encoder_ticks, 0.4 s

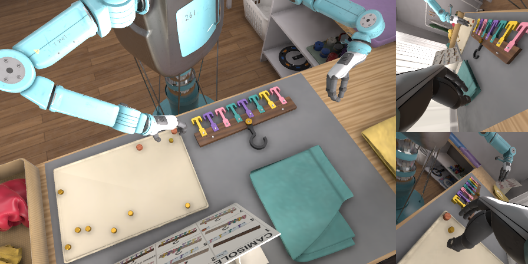R joints 81 98 -121 129 94 -22 -52, 254 -321 55, 0 1 -100, 47 88 0, 64, tips 15 7 125, 24 85 125, 6 87 125. L joints 65 15 -38 50 85 -74 -106, 634 97 147, 44 -25 -86, 34 94 -10, 10, tips 15 -34 124, 21 -59 125, 4 -59 125. Torso joints 317. Base. Camera 651 -587 880, -34 35 -87, 77 63 -5
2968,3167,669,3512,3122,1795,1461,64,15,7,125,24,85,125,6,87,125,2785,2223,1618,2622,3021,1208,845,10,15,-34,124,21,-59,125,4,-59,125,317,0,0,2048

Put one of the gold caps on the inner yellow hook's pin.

2955,3144,654,3493,3124,1825,1452,49,16,16,125,24,74,125,6,76,125,2785,2222,1618,2621,3021,1209,845,10,15,-34,124,21,-59,125,4,-59,125,317,0,0,2048
